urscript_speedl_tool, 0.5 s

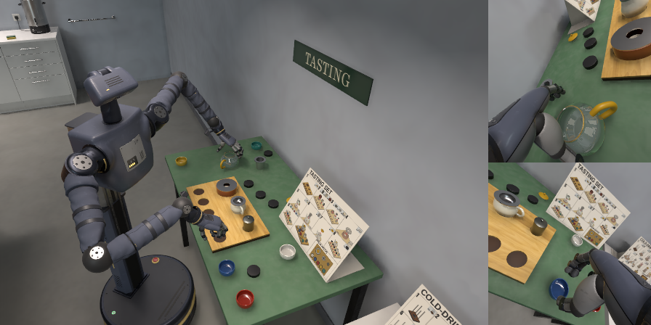R -126 1012 961, 0 100 0, 96 0 29, 44, tips 15 17 124, 24 76 125, 6 76 125, -10 40 66, -21 39 59. L -92 1103 1701, 0 100 0, -89 0 45, 96, tips 15 28 114, 21 -121 115, 4 -122 116, -13 -122 112, -29 -118 92. Base. Camera 1186, 0 56 83, 100 0 0

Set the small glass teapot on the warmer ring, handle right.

speedl(in_tool([0.000, 0.000, 0.000, 0.00, 0.00, 0.00]), a=5) # right
rq_move(138) # right
set_thumb([0.000, 0.000, 0.000]) # right
set_index([0.000, 0.000, 0.000]) # right
set_middle([0.000, 0.000, 0.000]) # right
set_ring([0.000, 0.000, 0.000]) # right
set_little([0.000, 0.000, 0.000]) # right
speedl(in_tool([-0.001, -0.001, 0.079, 0.00, 0.00, 0.00]), a=5) # left
rq_move(0) # left
set_thumb([0.001, 0.002, -0.002]) # left
set_index([0.000, 0.001, -0.001]) # left
set_middle([0.000, 0.000, 0.001]) # left
set_ring([0.000, 0.000, 0.000]) # left
set_little([0.000, 0.000, 0.000]) # left
set_base([0.000, 0.000, 0.000])
